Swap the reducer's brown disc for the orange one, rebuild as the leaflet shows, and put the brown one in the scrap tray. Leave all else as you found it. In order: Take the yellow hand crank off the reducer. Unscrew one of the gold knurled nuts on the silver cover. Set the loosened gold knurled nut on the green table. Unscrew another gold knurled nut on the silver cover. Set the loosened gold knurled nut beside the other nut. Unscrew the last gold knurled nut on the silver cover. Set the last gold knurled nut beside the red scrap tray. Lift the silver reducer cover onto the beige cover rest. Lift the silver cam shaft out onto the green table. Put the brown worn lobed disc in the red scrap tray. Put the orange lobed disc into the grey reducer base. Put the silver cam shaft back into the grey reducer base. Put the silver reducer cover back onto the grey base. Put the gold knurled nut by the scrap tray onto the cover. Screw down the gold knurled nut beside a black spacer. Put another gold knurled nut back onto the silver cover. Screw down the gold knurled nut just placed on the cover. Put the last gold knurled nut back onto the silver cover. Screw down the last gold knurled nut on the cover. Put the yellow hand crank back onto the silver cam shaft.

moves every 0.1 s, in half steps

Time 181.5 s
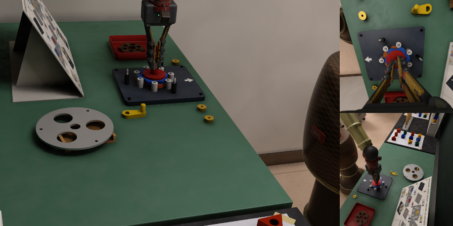C531 R503652578500600500404500472009e585517566

R502496500500492500500
hold
hold
hold
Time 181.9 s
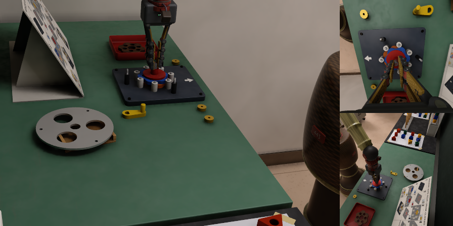C531 R503652578500600500404500471016e585517566

hold
hold
hold
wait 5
R502486498
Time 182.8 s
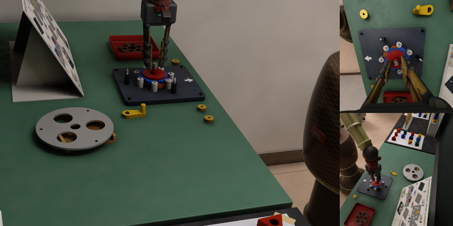C531 R503652578500600500404500471030e585517566

R502474496500498502540
R497462486500490502540
R490460473500480500540
R478470452500464500540
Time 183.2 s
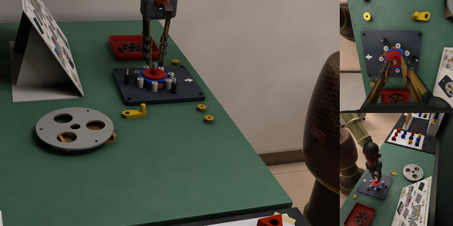C531 R502646575500600500406500465030e587514564

R468488433500448498540
R457498414500436498540
R452498406500428500540
R452496402500424502540
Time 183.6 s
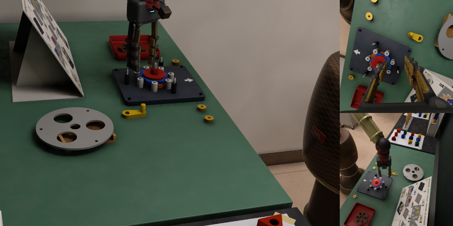C531 R493645559501600500430501428056e582518556

R452494402500422502540
R452494402498424500540
R452498402498424500540
R450498401498424502540
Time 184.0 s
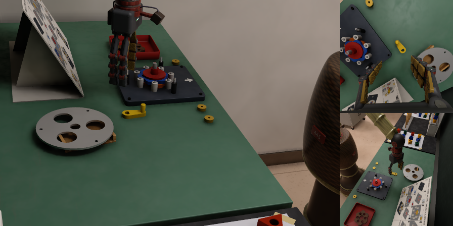C531 R482645538501600500479500402092e575525547

R450498401500424502540
R450496401500424502500
R452496402498424502500
R454496406498426502500
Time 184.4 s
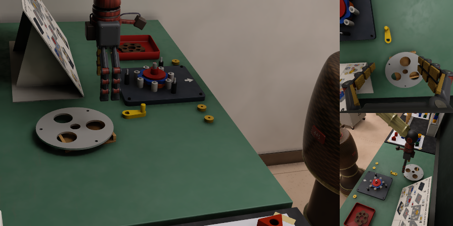C531 R472645517500600500534500406126e568536536

R455500414500432502500
R464512429500444502500
R474530450498460500500
R486548473498478502500
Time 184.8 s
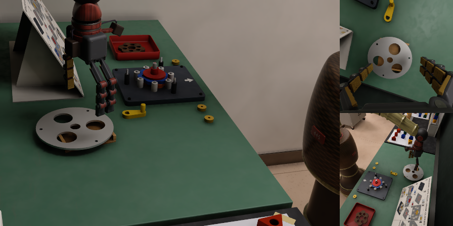C531 R464648501501600501569500428132e562549528

R497558490498490502500
R502548498
R504532502
R502510502
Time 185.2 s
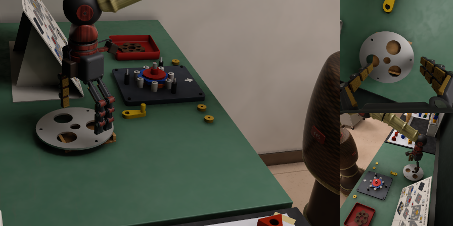C531 R463658500500600500573500431132e560556527

hold
hold
hold
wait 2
R504498504
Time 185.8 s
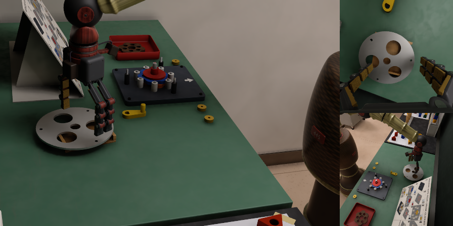C531 R463659500500600500573500431132e560556527

hold
R504496504
hold
hold
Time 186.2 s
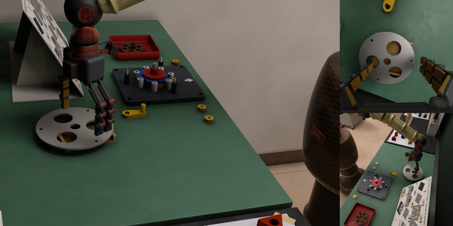C531 R463659500500600500573500431132e560556527

hold
R502506500
R502518500
R504530498
R502534498
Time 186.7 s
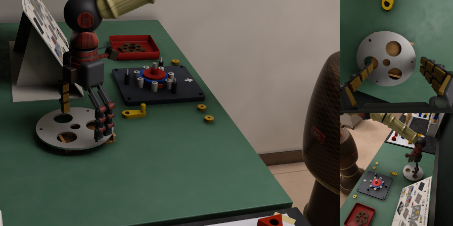C531 R463663500500600500573500431132e560558527

R502528500
R504518502
R504506502
hold
